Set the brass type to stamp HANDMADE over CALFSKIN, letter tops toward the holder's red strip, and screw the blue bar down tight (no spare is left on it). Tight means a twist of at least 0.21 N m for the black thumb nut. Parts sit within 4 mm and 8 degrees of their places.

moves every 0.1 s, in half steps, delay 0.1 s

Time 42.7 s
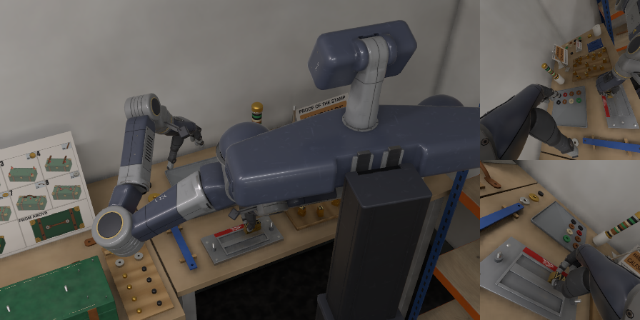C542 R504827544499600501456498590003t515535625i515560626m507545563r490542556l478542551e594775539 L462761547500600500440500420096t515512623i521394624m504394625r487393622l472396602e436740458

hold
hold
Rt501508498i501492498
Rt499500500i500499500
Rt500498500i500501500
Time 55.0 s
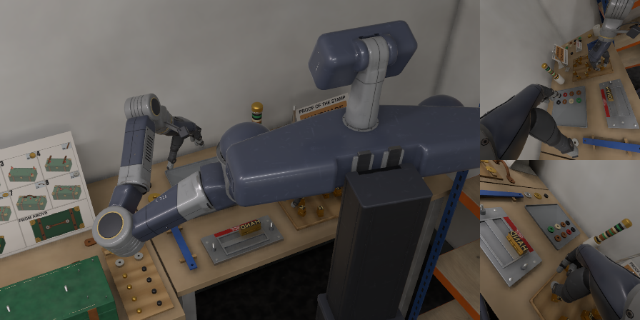C542 R537816560500600501426499567010t515529624i516564625m507544572r490540565l478540558e633762550 L462761548500600500440500420096t515512623i521394624m504394625r487393622l472396602e436740458

R558516527498488499500
R533524516500494500500m500500502
R513526505
R503516499500498500500l500499501
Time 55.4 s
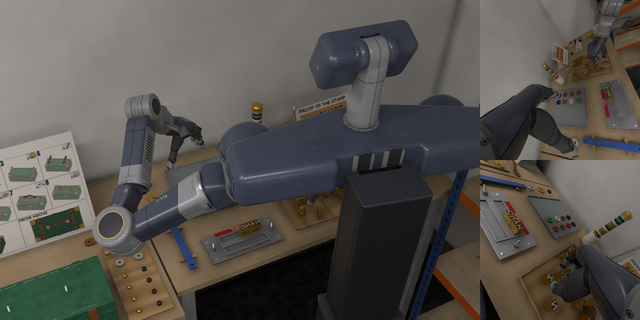C542 R547820565500600501420499561010t515529624i516564625m507544574r490540566l479540559e646753550 L462761548500600500440500420096t515512623i521394624m504394625r487393622l472396602e436740458

hold
R501500498
hold
R501500498
R496508501500502500500
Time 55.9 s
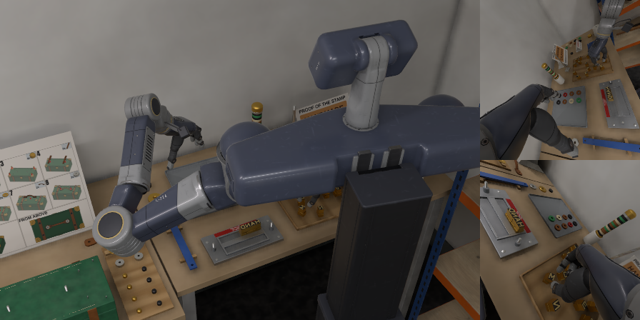C542 R547822565500600500420500560010t515529624i516564625m507544574r490540566l479539560e646753549 L462761548500600500440500420096t515512623i521394624m504394625r487393622l472396602e436740458

R491518501
R494524500500502500500
R500526500
R503522499
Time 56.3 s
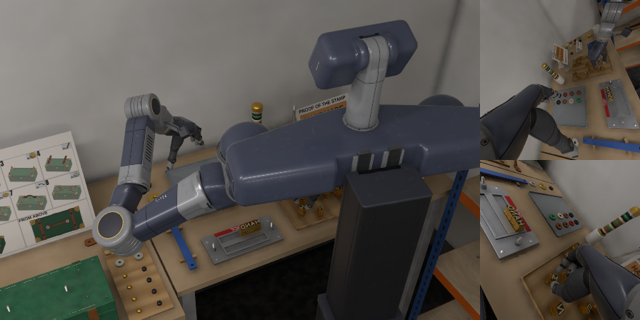C542 R545826566500600500421500561010t515529624i516564625m507544574r490540566l479539560e644756548 L462761548500600500440500420096t515512623i521394624m504394625r487393622l472396602e436740458

R503514497
hold
R501502498
hold
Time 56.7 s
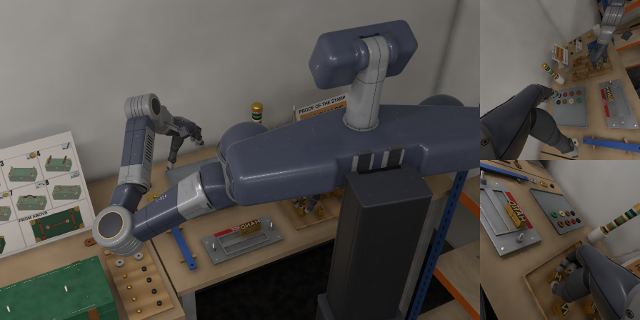C542 R546829565500600500421500561010t515529624i516564625m507544574r490540566l479539560e643757547 L462761547500600500440500420096t515512623i521394624m504394625r487393622l472396602e436740458

hold
Rt500502500i500497500
Rt500503500i500496500
hold
Rt499503500i500496500
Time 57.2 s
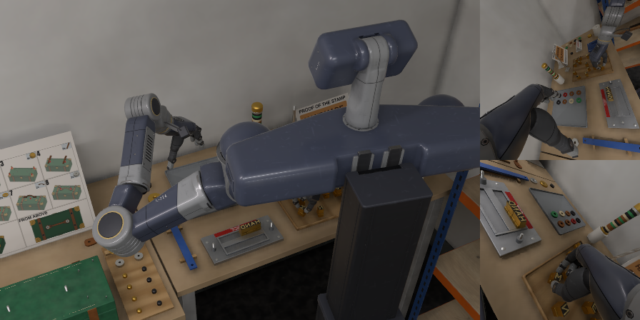C542 R546829566500600500421500561007t515531624i516562625m507544574r490540566l479539560e643757547 L462761548500600500440500420096t515512623i521394624m504394625r487393622l472396602e436740458

Ri500496500
Rt500499500i500499500
Rt501504499i501494498m500500499r500500499l500501499
Rt502510497i502490496m500500497r500500497l501500497
Rt501514496i502488495
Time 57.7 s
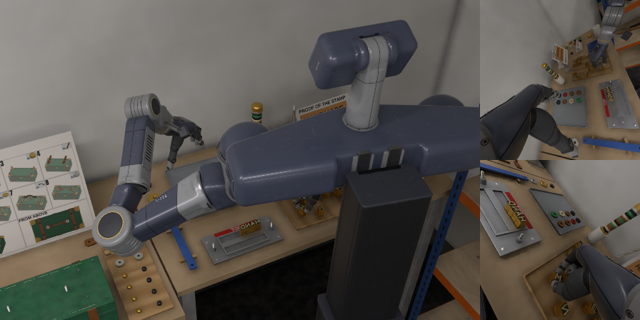C542 R545829565500600500421500561006t515531624i516560625m507544574r490540566l479539560e643757547 L462761548500600500440500420096t515512623i521394624m504394625r487393622l472396602e436740458

Ri502489496m500500497r500500497l501500497
R503494499t501514496i502488496m500500497r500500497l501500497
R503474499m500500497
R499452497m500500497r500500497l500500498e503478520
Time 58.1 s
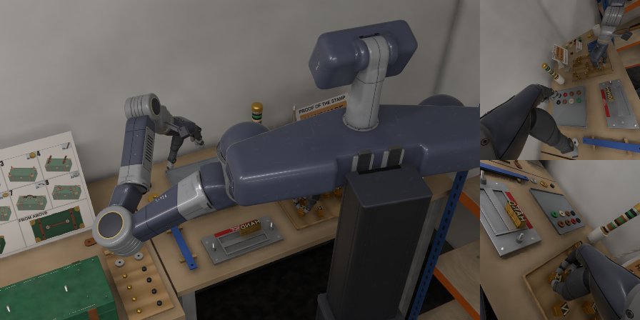C542 R546828565500600500421500561004t515533624i516559625m507544571r490540562l479539556e643757547 L462761548500600500440500420096t515512623i521394624m504394625r487393622l472396602e436740458

R481440489t502512496m500500497r500500497l500500498e486482527
R456440476
R427456461m500500497r500501498l500501498
R405476451e401540520
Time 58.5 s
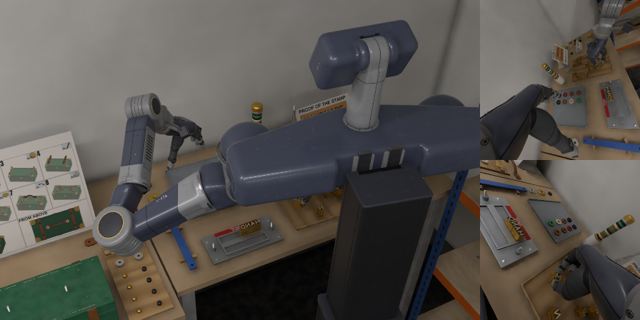C542 R541817563500600500421500561003t516533624i516559625m507544567r491540559l479539553e640755552 L462761548500600500440500420096t515512623i521394624m504394625r487393622l472396602e436740458

R394488445500508500500m500500497r499501498e381546510
R394492445500518500500
R402494448500530500500m500501498r499501499l500501499
R409496450500542500500
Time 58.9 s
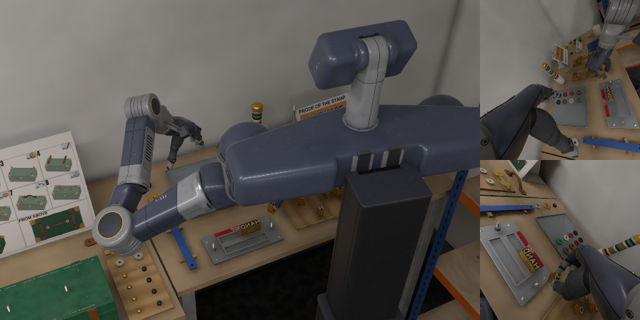C542 R519813552501600500425501566003t516533624i516559625m507544564r490541557l479540552e616765553 L462761548500600500440500420096t515512623i521394624m504394625r487393622l472396602e436740458

R415500452501544503500e370524460
R417506453501540503500r500502499l500501499
R438522465502530501500
R471540481502516501500
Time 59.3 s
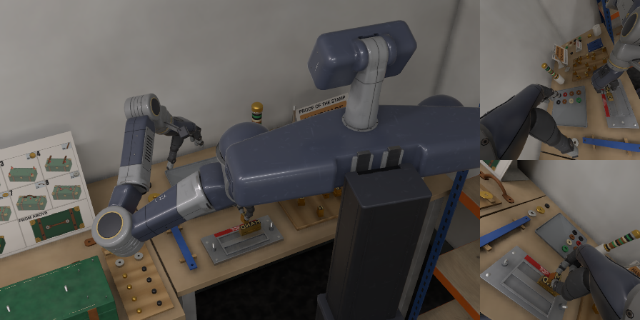C542 R499814542501600499449501586004t516533624i516559625m507545563r490542556l478541551e588770545 L462761547500600500440500420096t515512623i521394624m504394625r487393622l472396602e436740458

R496548494
R506540500
R506524500
R503510499
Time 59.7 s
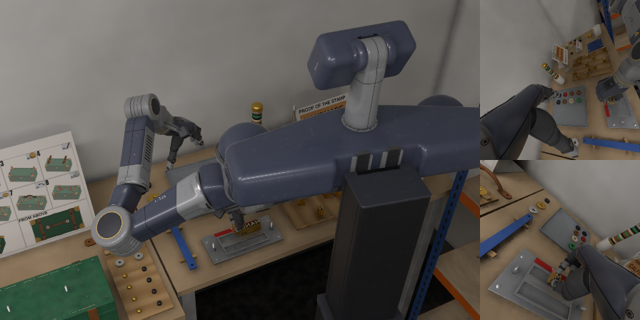C542 R496823540501600500455501589004t516533624i516559625m507545563r490543556l478542550e583771541 L462761548500600500440500420096t515512623i521394624m504394625r487393622l472396602e436740458

hold
hold
hold
hold
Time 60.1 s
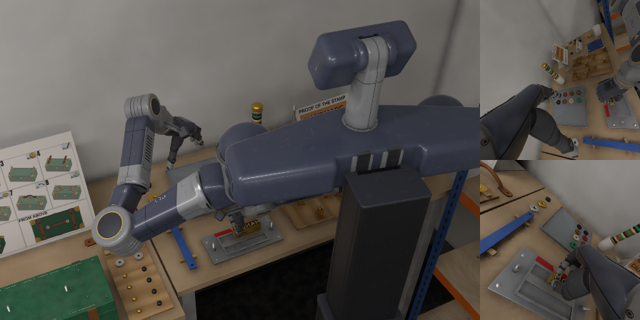C542 R496825540500600500455500589004t516533624i516559625m507545563r490543556l478542550e583771541 L462761547500600500440500420096t515512623i521394624m504394625r487393622l472396602e436740458

R504498499
R508498503502502501500
R509500503504504501500
R508504503
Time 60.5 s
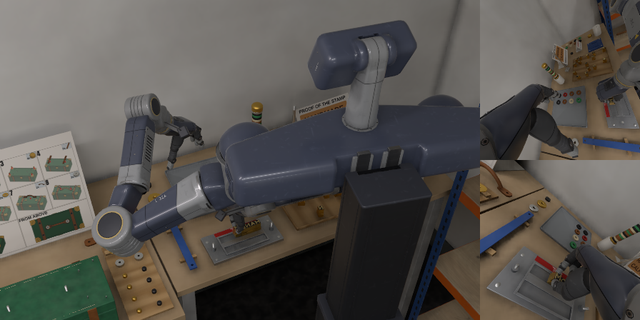C542 R496825541500600500455500589004t516533624i516559625m507545563r490543556l478542550e584771541 L462761548500600500440500420096t515512623i521394624m504394625r487393622l472396602e436740458

R504506499
R503508499
R503508499
hold
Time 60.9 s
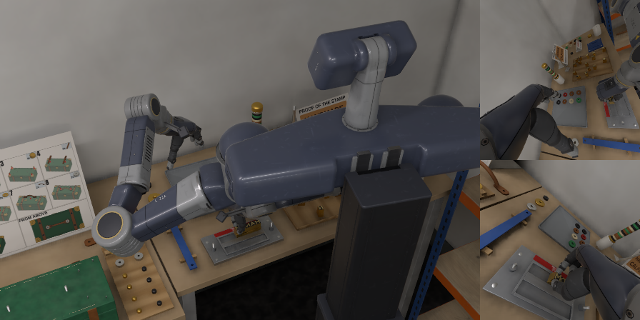C542 R497826541500600501456499590004t516533624i516559625m507545563r490543556l478542550e584772540 L462761547500600500440500420096t515512623i521394624m504394625r487393622l472396602e436740458

R503500499
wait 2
R503500499t501508498i501492498
Rt500501500i500499500
Rt500499500i500501500
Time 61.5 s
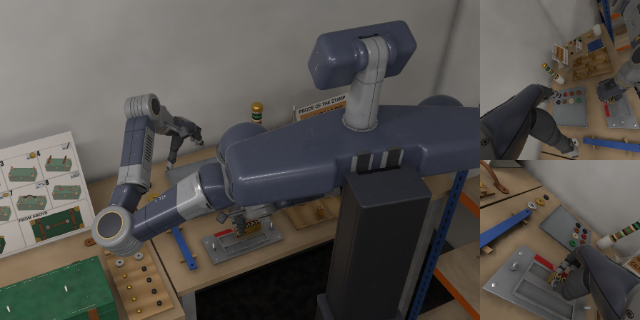C542 R497827541500600501456499590004t516533624i516559625m507545563r490543556l478542550e584772540 L462761547500600500440500420096t515512623i521394624m504394625r487393622l472396602e436740458

Rt500497500i500502500
Ri500502500
hold
R503498499t500501500i500502500m500500501
Rt499500500m500501503r500499502l500499501
Ri499502500m500499506r500498506l501498505
Rt499499500m500497506r500498505l501497505
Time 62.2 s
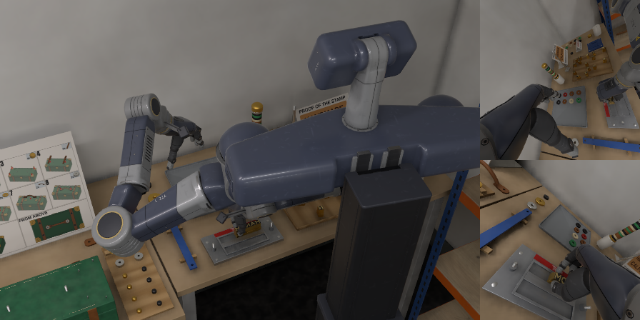C542 R497827541500600501456499590009t515530624i516563625m507545565r490542557l478541551e585772540 L462761547500600500440500420096t515512623i521394624m504394625r487393622l472396602e436740458

R503490499i499501500m499499506r500498504l501499506
R503470499501500498500m499501504r500498504e493490512
R511454510499502497500m499501503l500500503e500488517
R531456532498504499500m500500502r500500502e527496518
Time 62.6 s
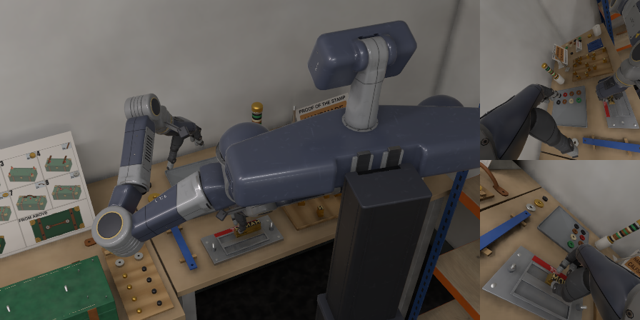C542 R497823541500600501456499590010t515530624i515565626m506544572r490539563l479539558e584771541 L462761547500600500440500420096t515512623i521394624m504394625r487393622l472396602e436740458

R554468558500508500500r500501502l500500502e554504515
R571482574500514500500m500500502e569508510
R579490582500518500500e573510505
R580494584500520500500m500500501e570508502
